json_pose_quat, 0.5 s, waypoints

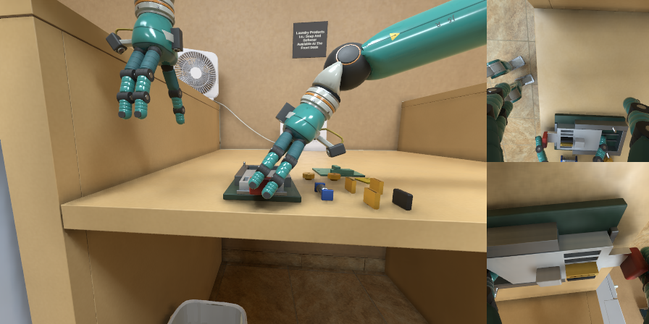R 504 -170 886, 20 56 -81, -91 42 6, 126, tips 0 -85 138, 12 86 138, -12 86 139. L 561 -4 1001, 0 0 -100, 90 -43 0, 126, tips 0 75 145, 12 -74 147, -12 -74 147. Head -18 8. Camera 183 -29 966, 94 -31 -14, -31 -95 0
{"right": {"position": [0.504, -0.170, 0.886], "rotation": [0.244, -0.504, 0.806, 0.192], "gripper": 0.126, "thumb": [0.000, -0.085, 0.138], "index": [0.012, 0.086, 0.138], "middle": [-0.012, 0.086, 0.139]}, "left": {"position": [0.561, -0.004, 1.001], "rotation": [0.000, 0.845, 0.535, -0.002], "gripper": 0.126, "thumb": [0.000, 0.075, 0.145], "index": [0.012, -0.074, 0.147], "middle": [-0.012, -0.074, 0.147]}, "head": [-0.319, 0.141]}

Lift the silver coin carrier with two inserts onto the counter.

{"right": {"position": [0.505, -0.170, 0.891], "rotation": [0.244, -0.503, 0.806, 0.192], "thumb": [0.000, -0.061, 0.147], "index": [0.012, 0.066, 0.146], "middle": [-0.012, 0.066, 0.147]}}
